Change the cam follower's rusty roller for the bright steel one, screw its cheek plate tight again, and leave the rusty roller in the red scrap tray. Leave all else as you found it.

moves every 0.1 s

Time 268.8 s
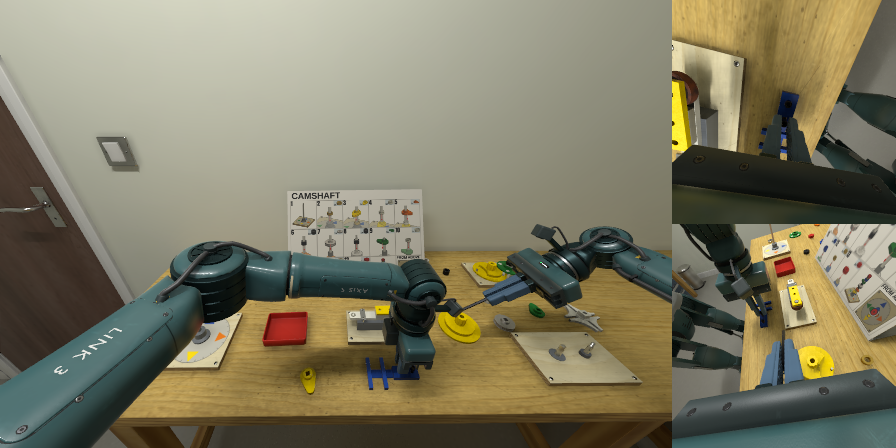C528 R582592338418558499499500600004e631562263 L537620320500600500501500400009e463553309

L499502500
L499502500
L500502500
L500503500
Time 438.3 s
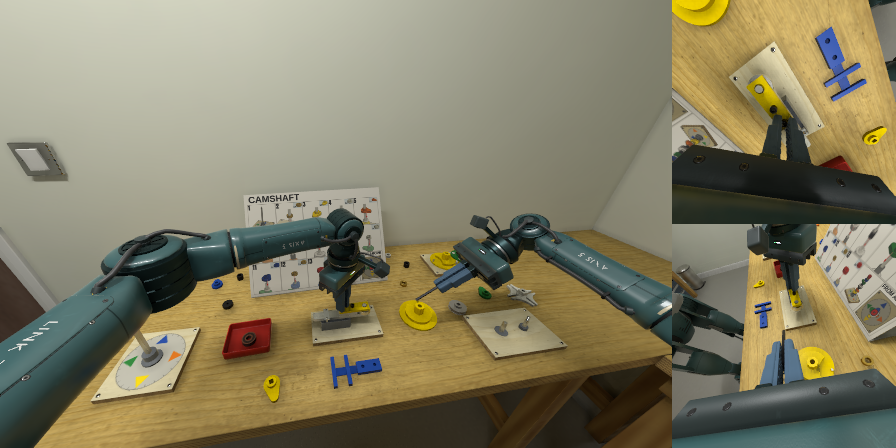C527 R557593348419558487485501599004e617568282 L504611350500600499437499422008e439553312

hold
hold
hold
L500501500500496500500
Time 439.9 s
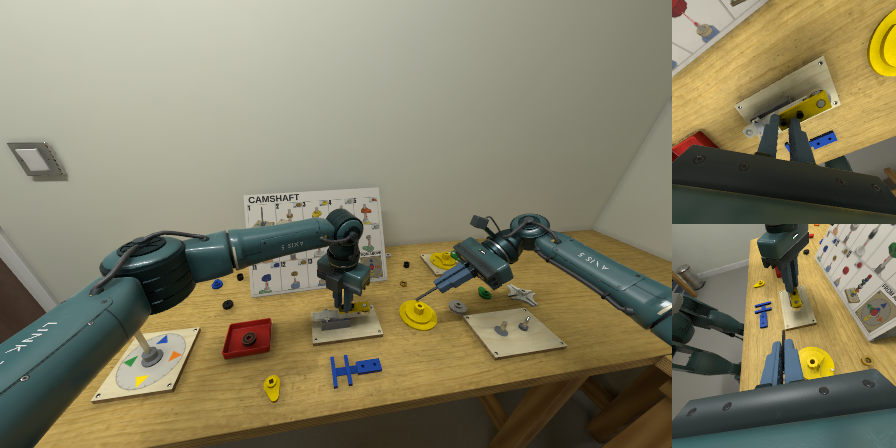C527 R557593348419558487485501599004e617568282 L504611350501600500584499445015e439553312

L500500500500500500496
hold
L500500500500500500497
hold
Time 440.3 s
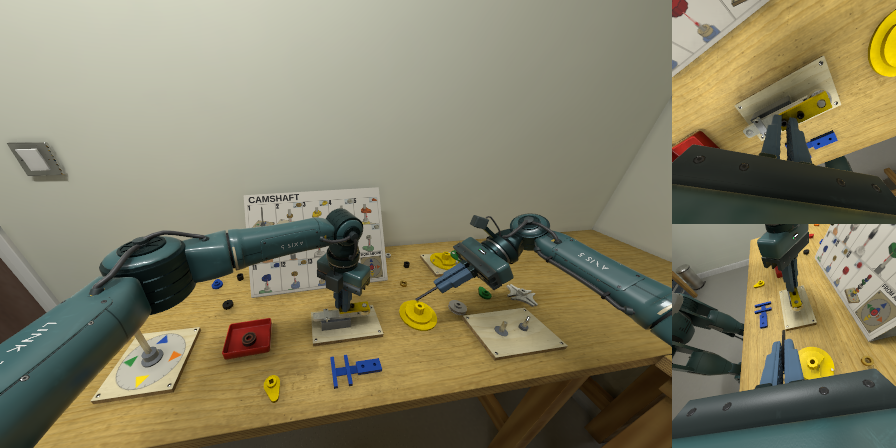C527 R557593348419558487485501599004e617568282 L504611350501600500584499446009e439553312

hold
hold
L500500500500504500497
L500500500500523500500
L500500500500544500500
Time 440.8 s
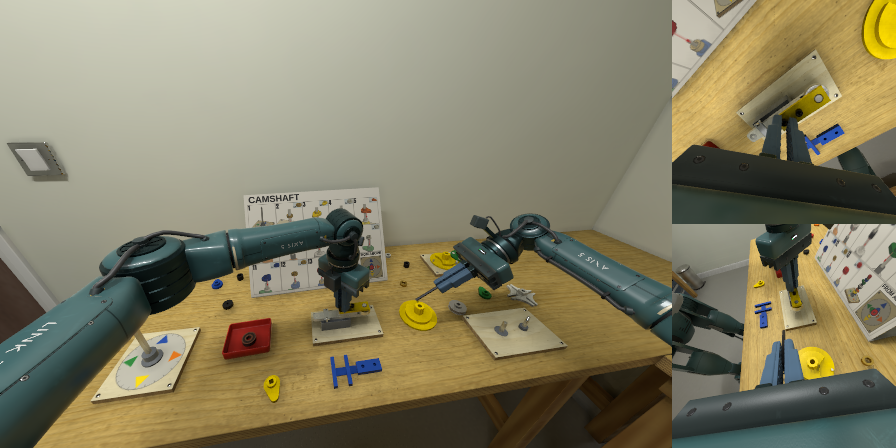C527 R557593348419558487485501599004e617568282 L504611350501600500568499427009e439553312

L500500500500553500500
L501500500500554500500
L501500500500555500500
L501500499500555500500
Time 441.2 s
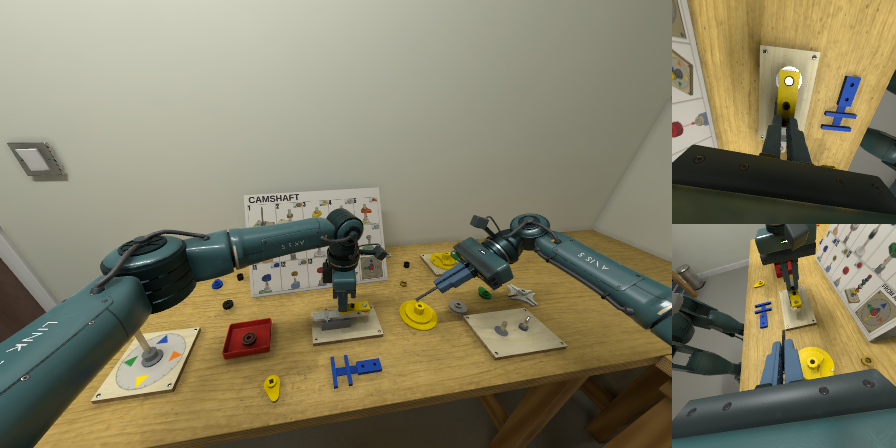C527 R557593348419558487485501599004e617568282 L504611350500600499492499400009e439553312

L500500499500555500500
L500501499500551499500
L500501499500531499500
L500500499499511500506
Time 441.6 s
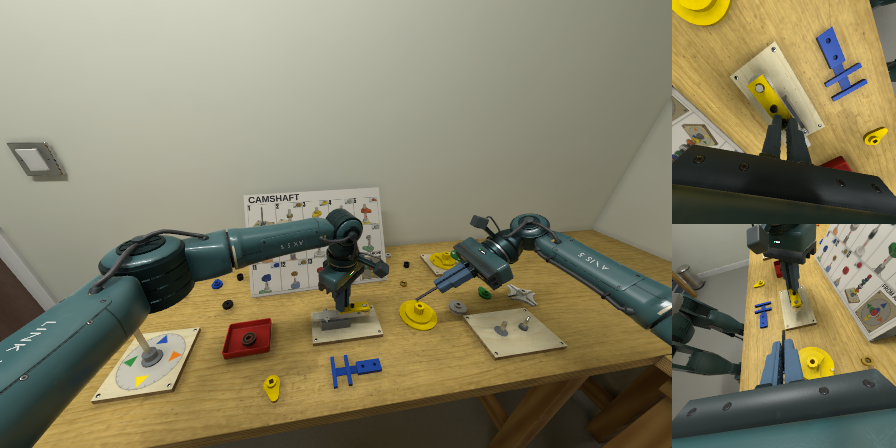C527 R557593348419558487485501599004e617568282 L504611350500600500437500422009e439553312

hold
hold
hold
L500500500500496500500
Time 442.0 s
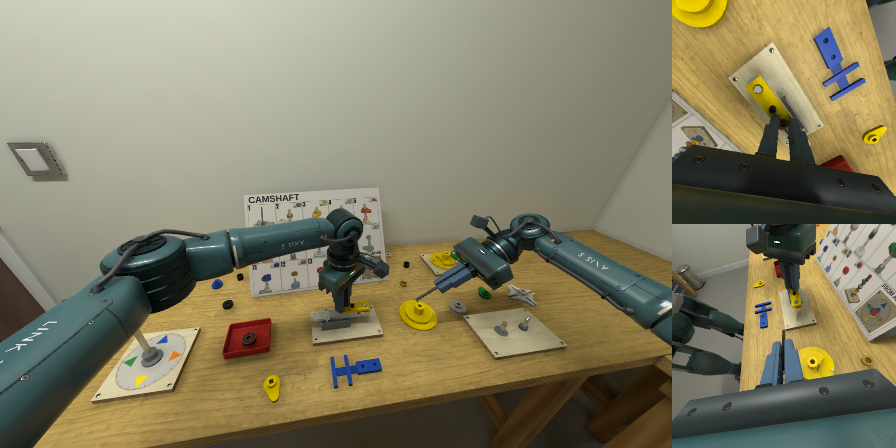C527 R557593348419558487485501599004e617568282 L504611350500600499438499422015e439553312

L500500500500477500500
L500500500500456500500
L500500500500447500500
L500500500500445501500
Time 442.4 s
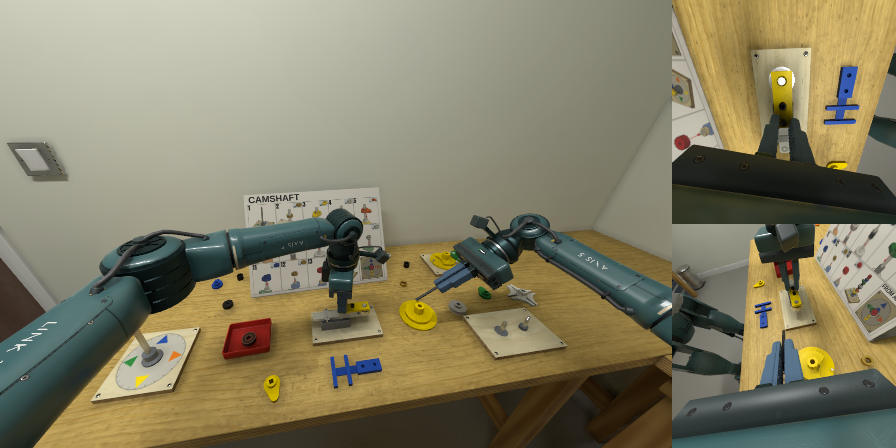C527 R557593348419558487485501599004e617568282 L504611350500600499498499400015e439553312

L500500500500446501500
L500500500500446500500
L500500500500446500500
L500500500500449500500
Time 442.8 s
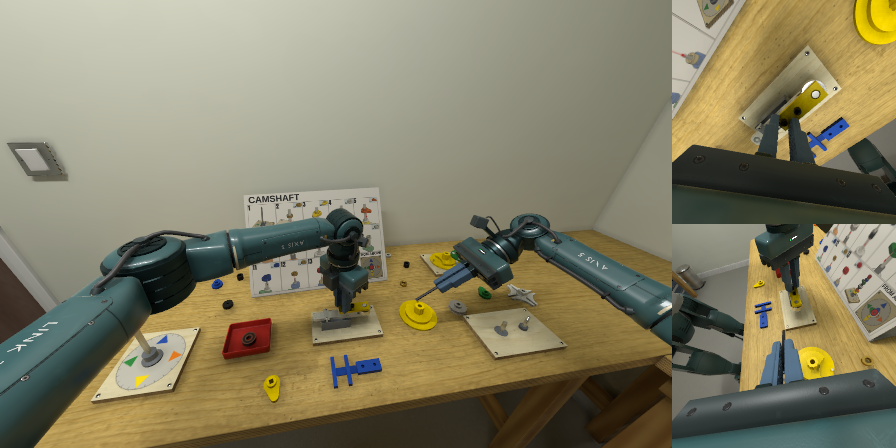C527 R557593348419558487485501599004e617568282 L504611350501600499572499431015e439553312

L501500500500469500500
L500500500500489500500
hold
hold
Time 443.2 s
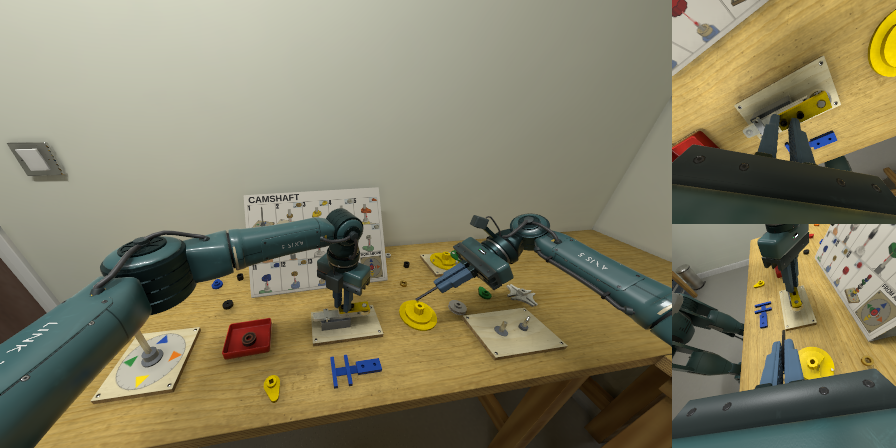C527 R557593348419558487485501599004e617568282 L504611350501600499584499446015e439553312

L500501500500501500496
hold
L500500500
L500500500500500500497
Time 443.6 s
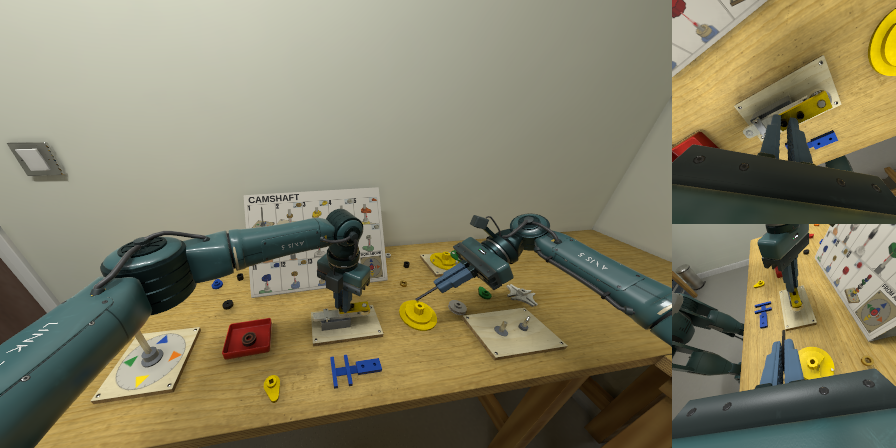C527 R557593348419558487485501599004e617568282 L504611350501600499584499445009e439553312

hold
hold
L500500500500503500500
L500500500500523500500
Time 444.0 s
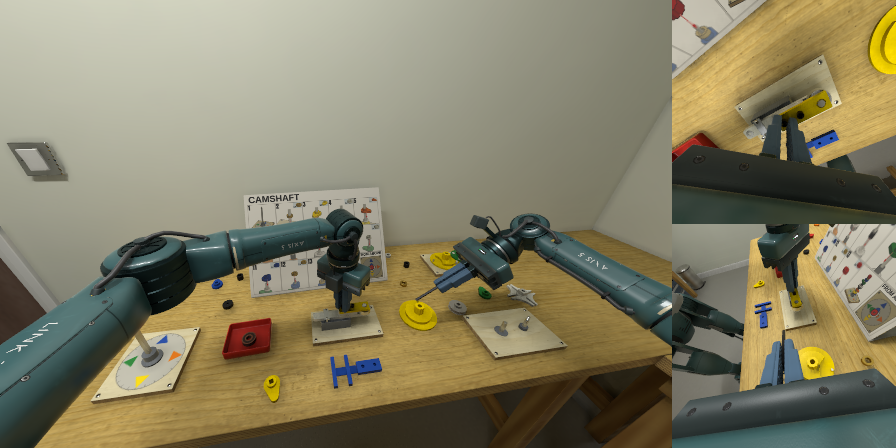C527 R557593348419558487485501599004e617568282 L504611350501600499580499439009e439553312

L500500500500544500497
L500499499500552500500
L500499499500554500500
L500499499500555500500
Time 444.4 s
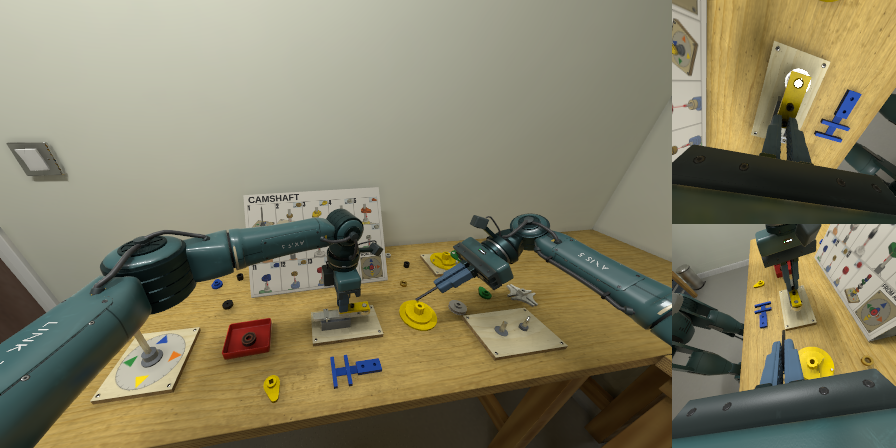C527 R557593348419558487485501599004e617568282 L504611350500600499513499401009e439553312

L501500499500555499500
L500499499500555499500
L500499499500551500500
L500499499500531500500
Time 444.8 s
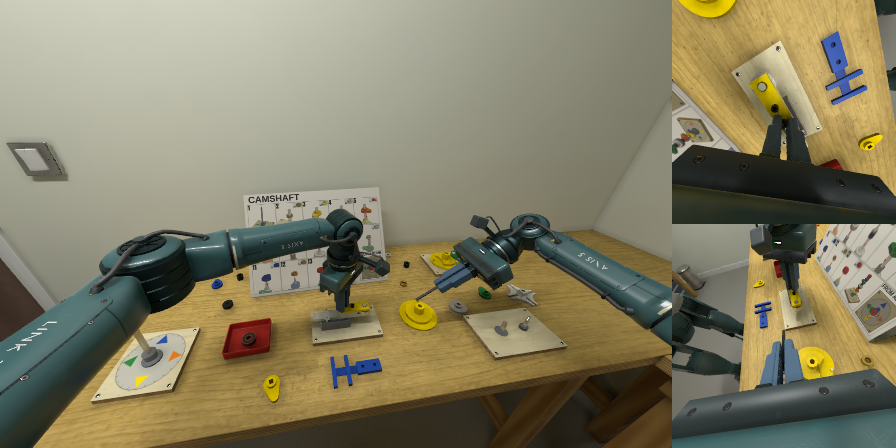C527 R557593348419558487485501599004e617568282 L504611350500600500441500420009e439553312

L500499499499510500506
L500499499499502500500
hold
hold
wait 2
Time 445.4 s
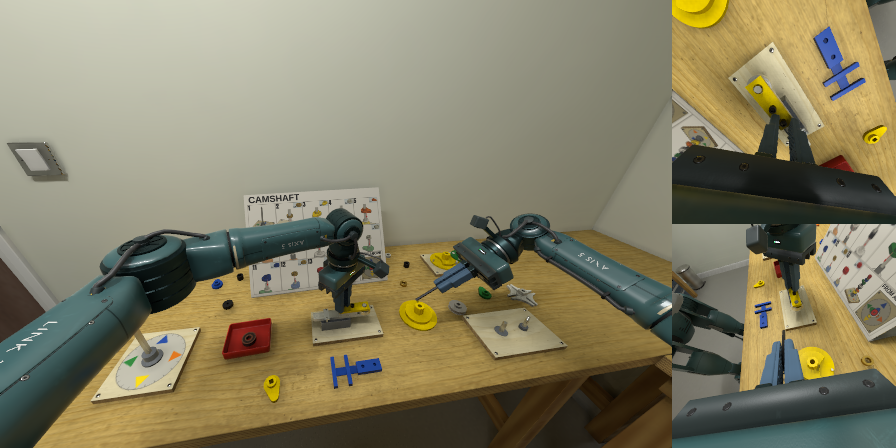C527 R557593348419558487485501599004e617568282 L504611350500600499437499422015e439553312

L501490500
L501481500500499500500
L501483499500497497500
L500490499500494493500
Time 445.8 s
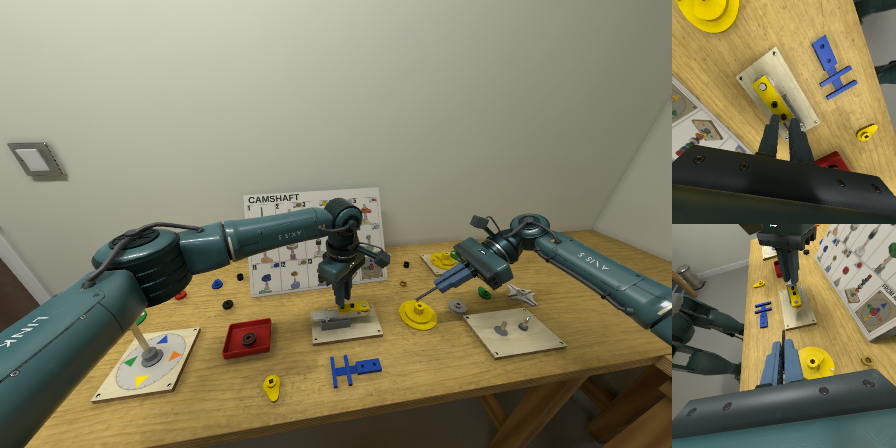C527 R557593348419558487485501599004e617568282 L504604350503600499440501420015e438550312

L498492499500491491500
L497491497499490491500
L495492496499490490500
L492493496499490489515
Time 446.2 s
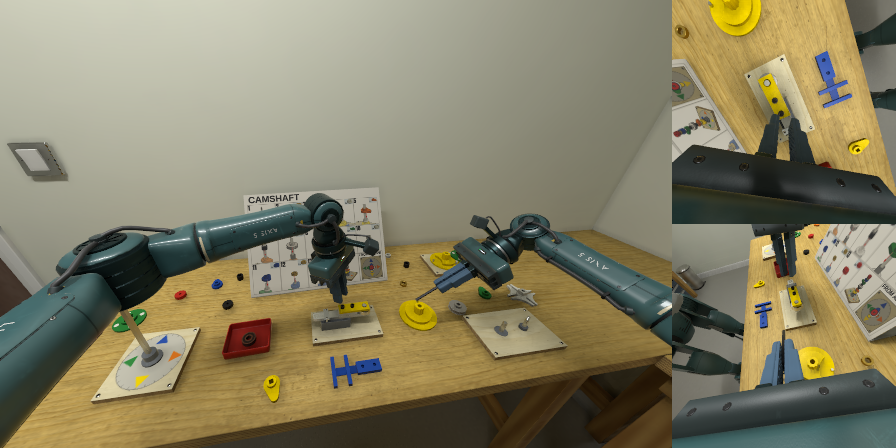C527 R557593348419558487485501599004e617568282 L503601349518598500453509412015e429551311

L490494495499490489500
L489495494499489489500
L489496493499489489500
L488497493499489488500
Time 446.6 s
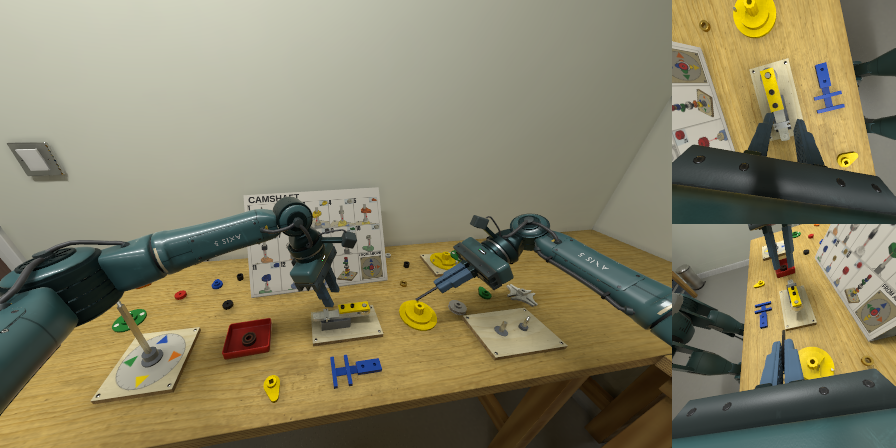C527 R557593348419558487485501599004e617568282 L498599346535594503471514405030e415554307

R495497500501499497500 L489497494498489487500
R492495501502498495500 L489498495497490487500
R490494500503498494500 L489499494497492487500
R489493500503498493500 L489501493496493486500
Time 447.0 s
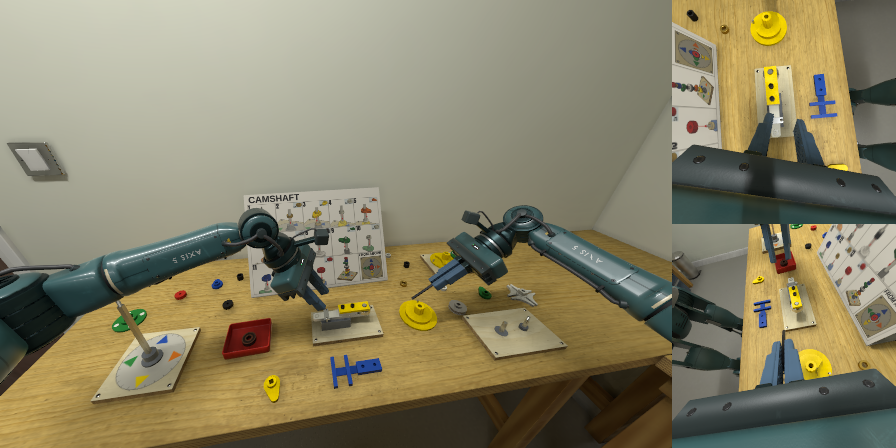C527 R553591348424564487482498598004e616567283 L493598343552585506488514402030e403560300

R487493499504498492500 L488502493496493486500
R486494499504497492500 L487503493496493486500
R484494500504497491500 L487504493496494486500
R483493500504497491500 L487505494496494487500
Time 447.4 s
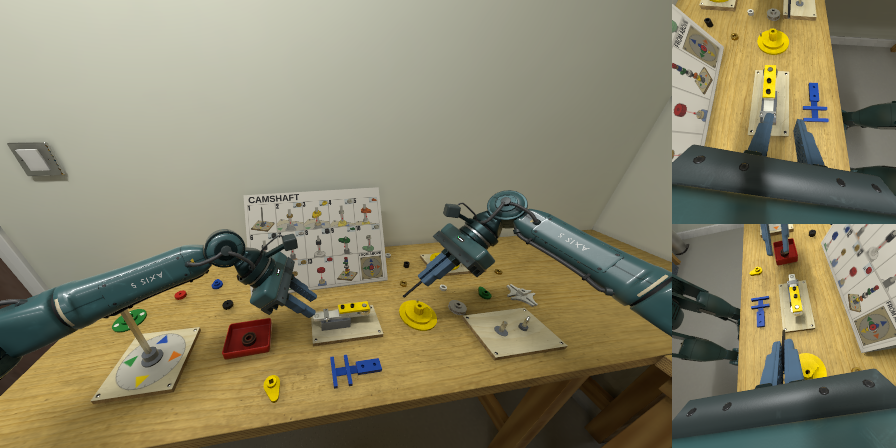C527 R546588348434574488477495597004e614564287 L487599340568573507501510400030e392566290

R482492500504497490500 L488506494496494488500
R482493501504497490500 L488506494497495488500
R481496501505497490500 L488505494497495489500
R480498501505496490500 L489505495497495490500
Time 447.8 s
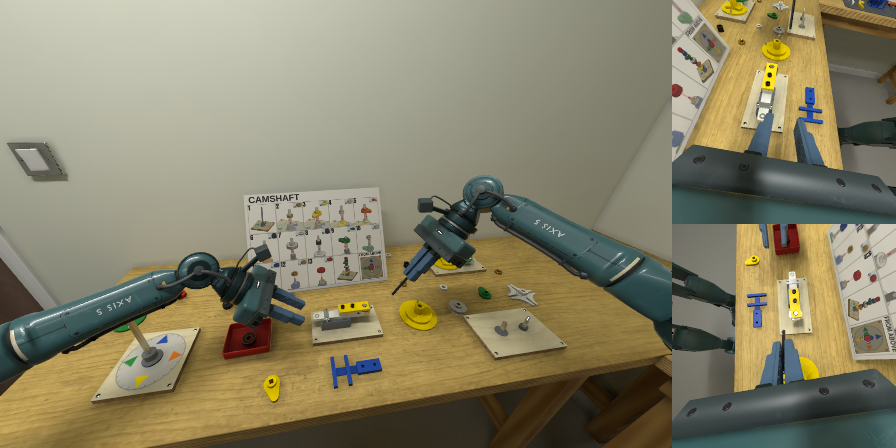C527 R538586349447584491471493596004e609560292 L481602337579560510510503401030e384571281

R479498501505496489500 L490504495498496491500
R478499501505496489500 L491504495498497492500
R477501501504496489500 L495503497498498495500
R476501501504495489500
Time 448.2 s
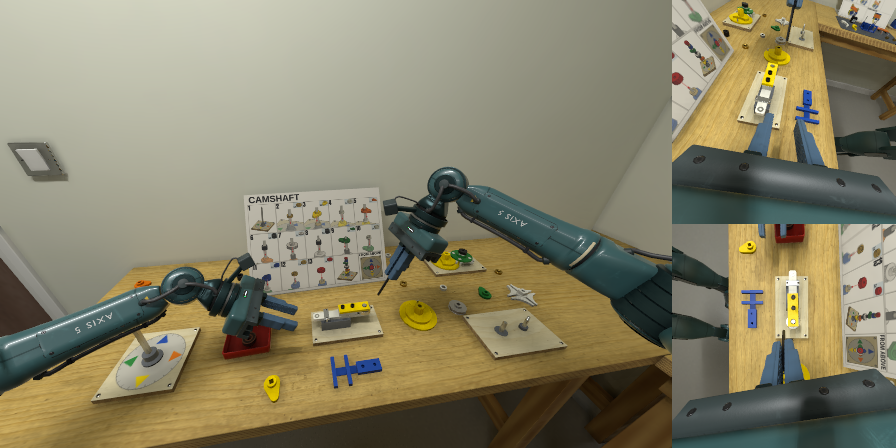C527 R528586349463592494464492593004e601556300 L478603336584553512515500401030e381574274

R475502501503494490500 L500500501
R473503501503494490500
R472503502503495490500
R473504502503495490500
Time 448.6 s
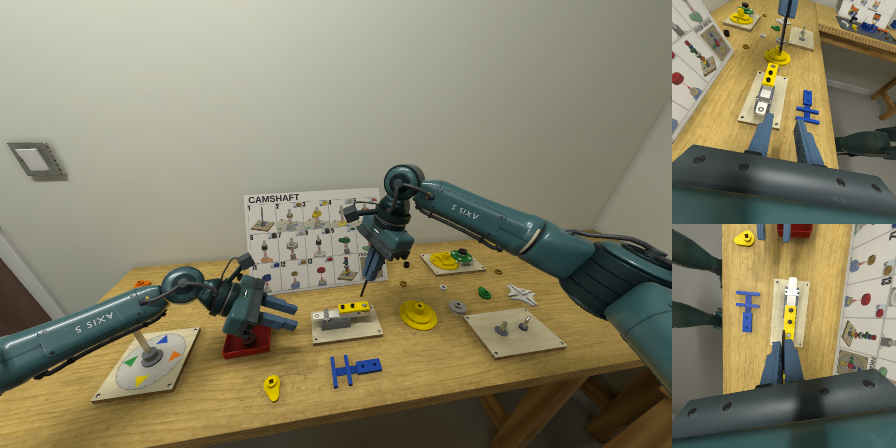C527 R516587350478597495455494589004e588552307 L478603336584553512515500401030e381574274

R475505502503495490500
R479505502503495491500
R482504502503496492500
R485505502502496492500
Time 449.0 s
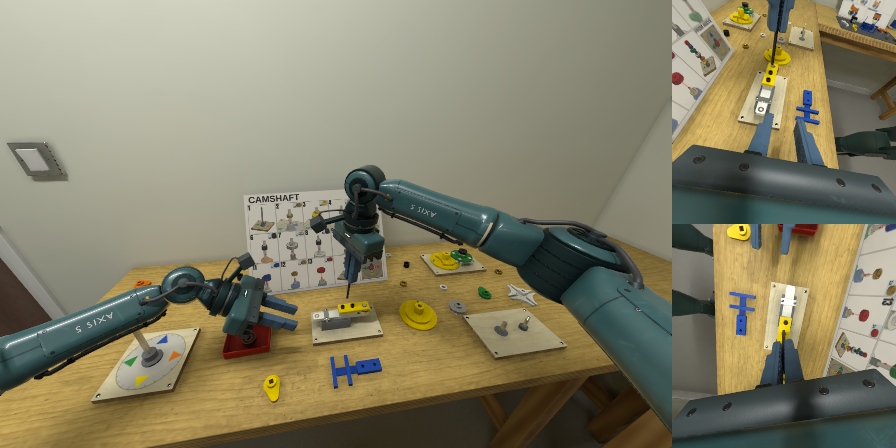C527 R507589351492600498448497585004e575549311 L478603336584553512514500401030e381574274

R489505501502496492500
R492505500502496493500
R495509499
R497512499
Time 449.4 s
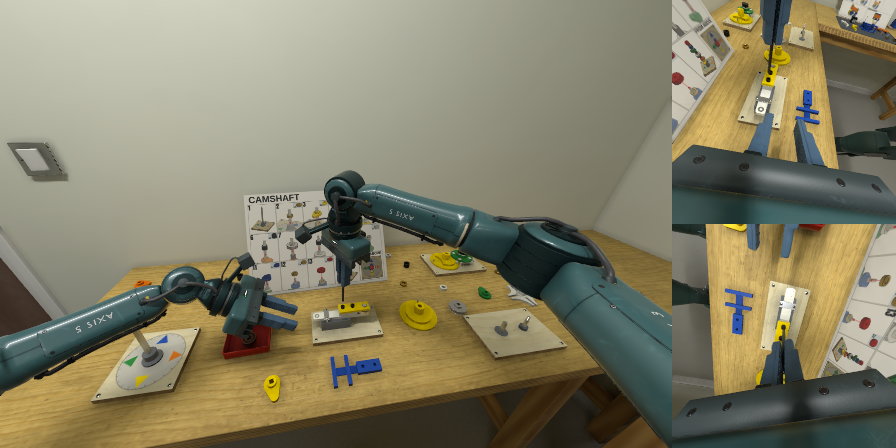C527 R504593351500600500444500583004e568548313 L478603336584553512514500401030e381574274

R499509499
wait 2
R500500500
hold
R500501500
hold
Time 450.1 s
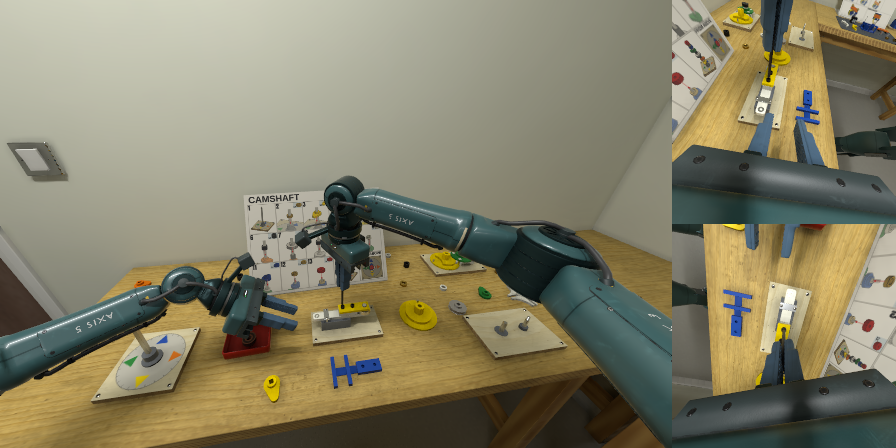C527 R504595350500600500444500583004e569550313 L478603336584553512514500401030e381574274

R500502500
R500502500
R500502500
R500502500
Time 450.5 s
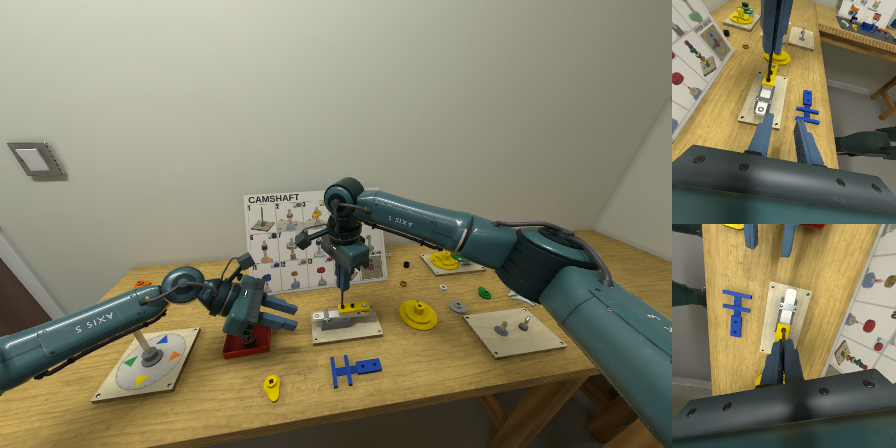C527 R504595350500600500444500583004e569550313 L478603336584553512514500401030e381574274

R500502500
R500502500
R500502500
R500502500
hold
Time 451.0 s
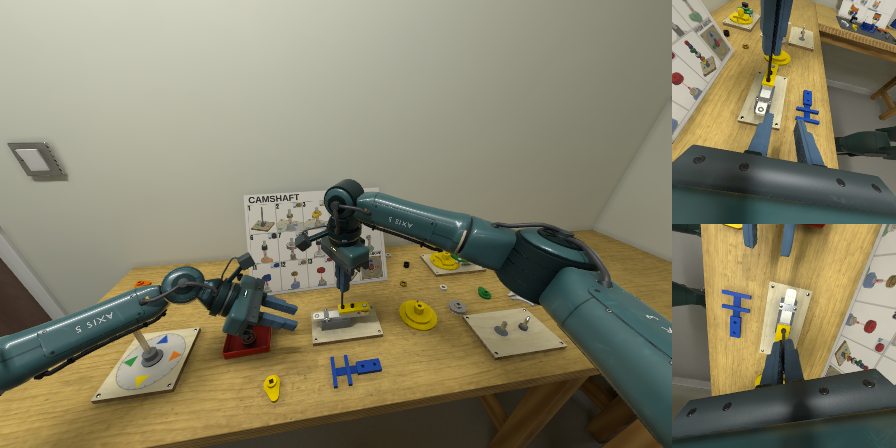C527 R504596350500600500444500583004e569550313 L478603336584553512514500401030e381574274

R500500500
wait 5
R500499500
R500498500
R499497500501500499500
R499497500
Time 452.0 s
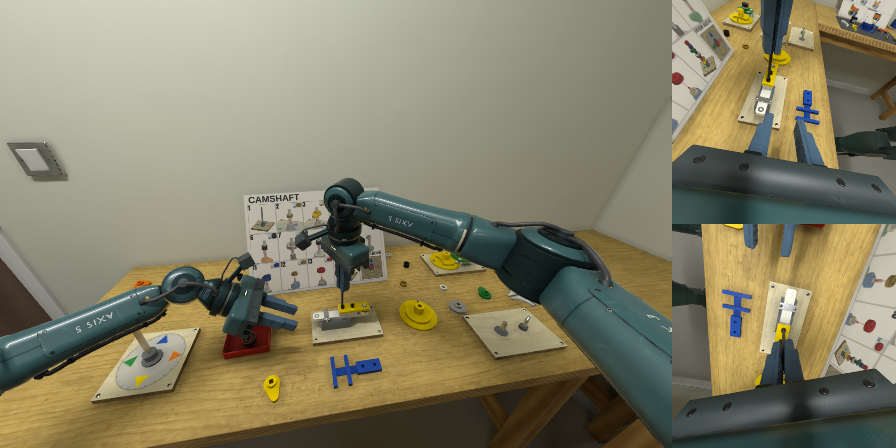C527 R504595350500600500444500583004e568550313 L478603336584553512514500401030e381574274

hold
hold
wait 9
R500500499
hold
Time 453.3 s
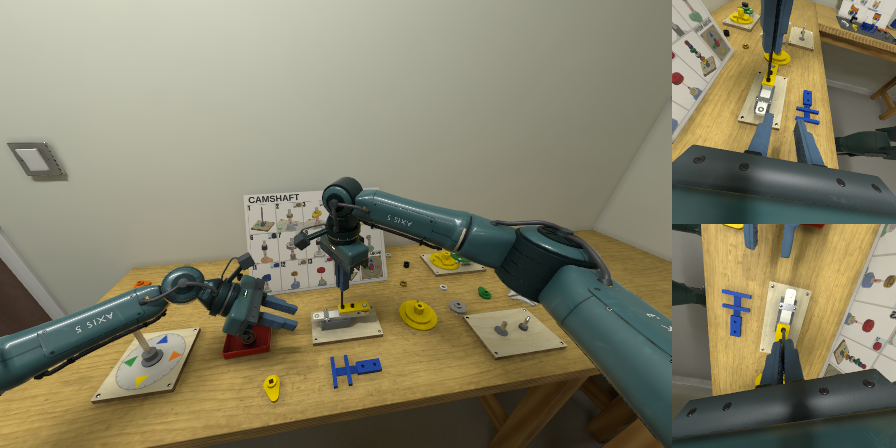C527 R503595350501600501444500583004e568550313 L478603336584553512514500401030e381574274

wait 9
R501499501
hold
R500500500
hold
hold
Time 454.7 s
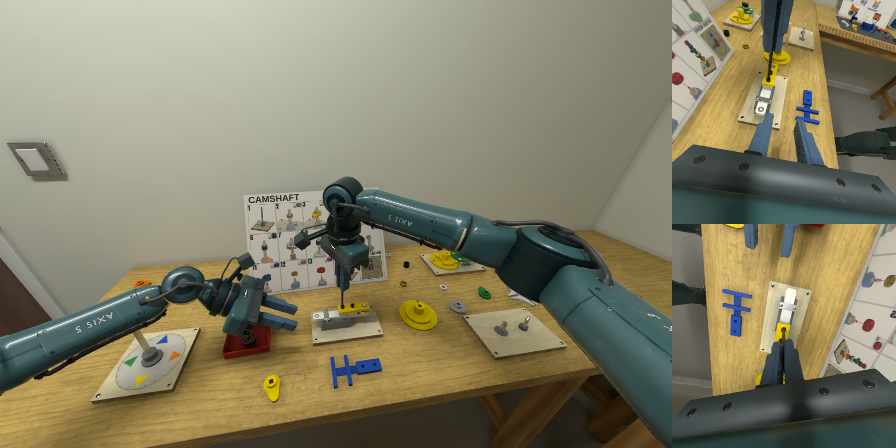C527 R504595350501600501444500583004e568550313 L478603336584553512514500401030e381574274

R500500500
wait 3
R500502500
R500503500
R500503500
R500503500
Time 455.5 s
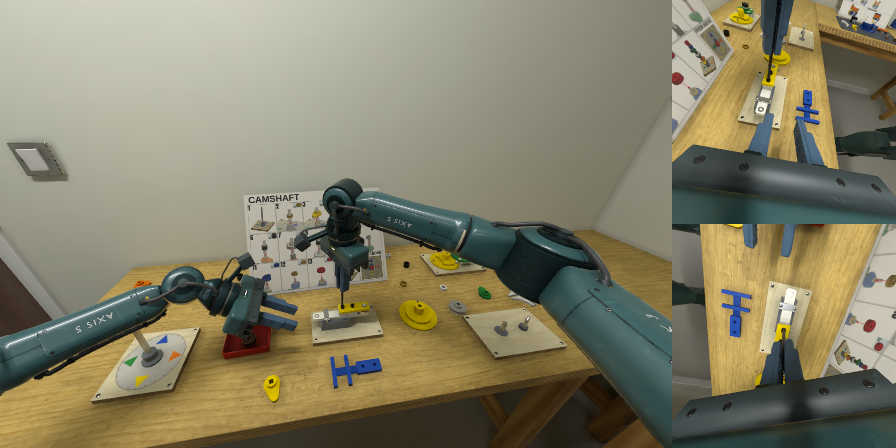C527 R504596350501600501444500583004e568550313 L478603336584553512514500401030e381574274

R500503500
R500503500
hold
R500500500
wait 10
R500501500
R500502500
R500503500
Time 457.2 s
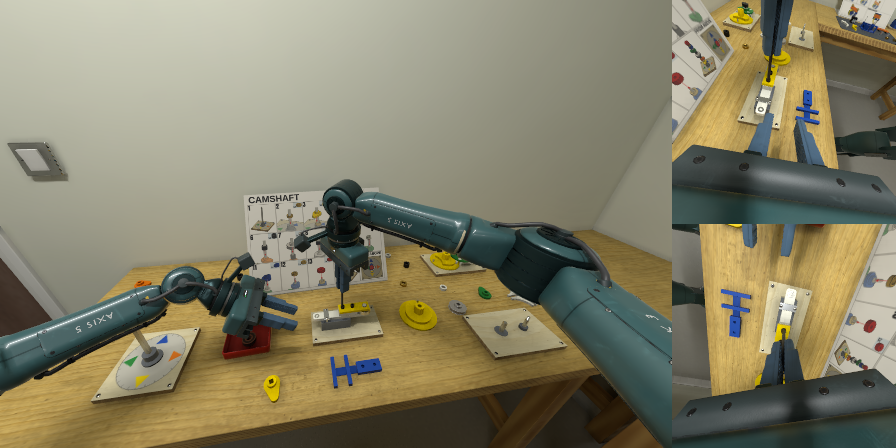C527 R504596350501600501444500583004e568550313 L478603336584553512514500401030e381574274

R500503500500502500500
R500503500500505500500
R500503500500507500500
R500503500500508500500
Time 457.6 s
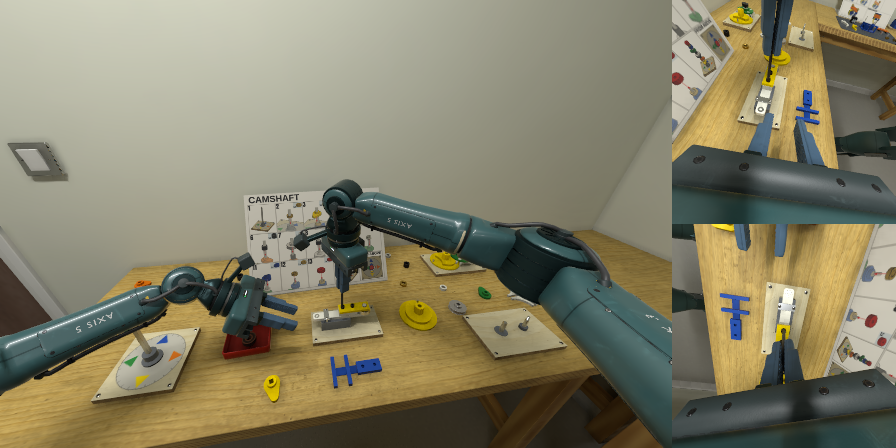C527 R504596350501600501451499587004e568550313 L478603336584553512514500401030e381574274

R500503501499508500500
R500502500499508500500
R500502500500509500500
R500503500500509500500
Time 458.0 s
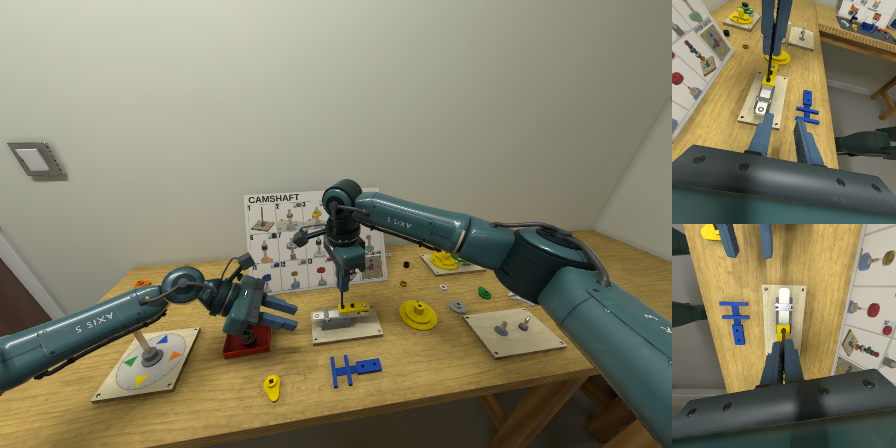C527 R504596350501600501462500593004e568550313 L478603336584553512514500401030e381574274

R500503500500508500500
R500502500500508500500
R501503500500508500500
R501503500500508500500
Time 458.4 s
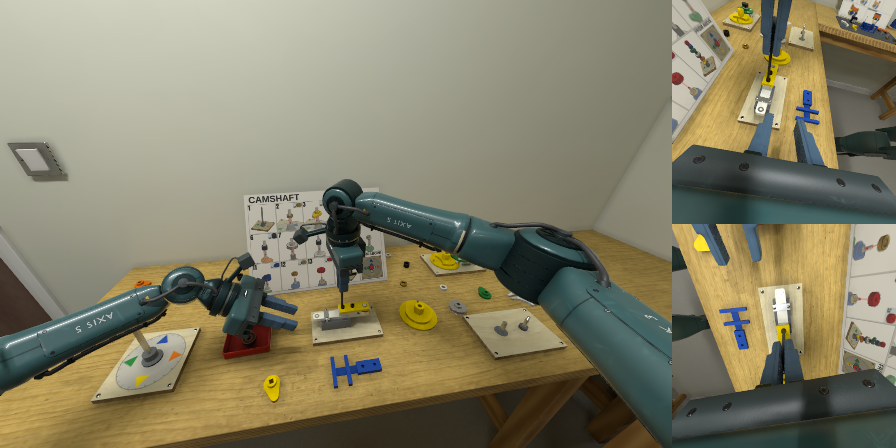C527 R504596350501600501474500596004e568550313 L478603336584553512514500401030e381574274

R501502500500508500500
R501503500500508500500
R500503500500509500500
R500503500500509499500
